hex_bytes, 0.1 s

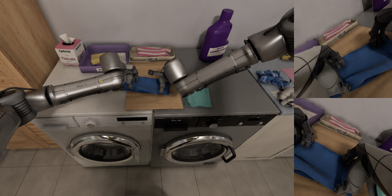R 73 525 540, -17 98 5, 18 -2 98, 66, tips 12 9 134, 25 92 136, 7 92 135, -11 92 131. L -70 525 559, 16 99 -1, -17 1 -99, 51, tips 13 -17 134, 25 -84 135, 6 -85 135, -12 -84 131. Base. Head 0 49. Camera 548, 0 75 66, 100 0 0

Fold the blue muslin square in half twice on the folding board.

7FE80A8058008008004467FE7F28008008008007FA81280080080E8007FF8088008008008006777FE8157FF8007F28058017E88038007EF800800800800800800
